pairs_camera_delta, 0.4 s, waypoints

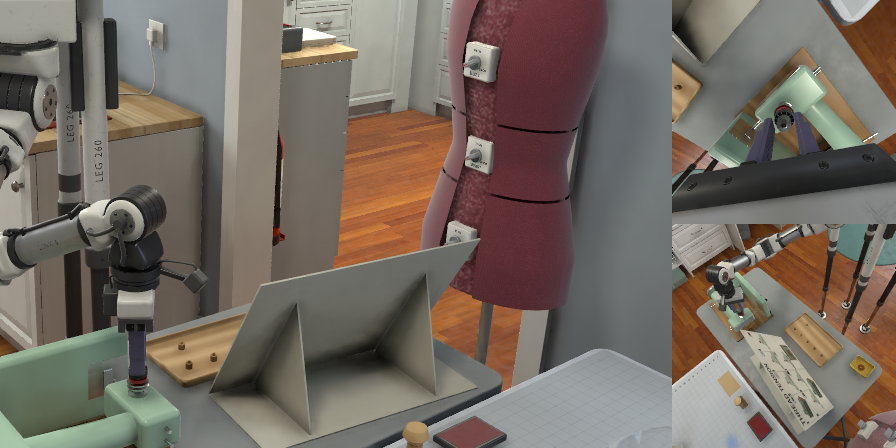R -281 193 1465, -6 92 38, 14 38 -91, 28. Base. Camera 901, 7 -93 -37

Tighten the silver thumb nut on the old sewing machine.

position x=+0 y=+0 z=+0 rotation rx=+2.1 ry=-28.9 rz=-11.4 | base forward=+0 left=+0 turn_left=+0.0
